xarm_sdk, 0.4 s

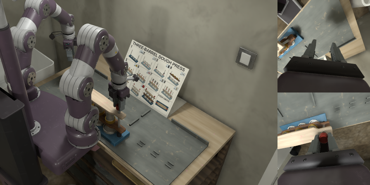R 321 -145 243, 0 0 -100, -15 -99 0, 29. L 456 329 241, -1 0 -100, 79 62 -1, 50. Base. Camera -467 -836 1226, 61 45 -65, 62 -78 4
right.set_servo_cartesian([321.4, -144.9, 242.8, -180.0, 0.1, -8.6])
right.set_gripper_position(261)
left.set_servo_cartesian([455.8, 329.4, 241.4, -179.7, -0.1, 128.0])
left.set_gripper_position(451)
base.move(0.0, 0.0, 0.0)

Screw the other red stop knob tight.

right.set_servo_cartesian([321.3, -144.8, 242.6, -180.0, 0.1, -43.6])
right.set_gripper_position(224)
left.set_servo_cartesian([455.8, 329.5, 241.3, -179.6, -0.1, 128.0])
base.move(0.0, 0.1, 0.0)
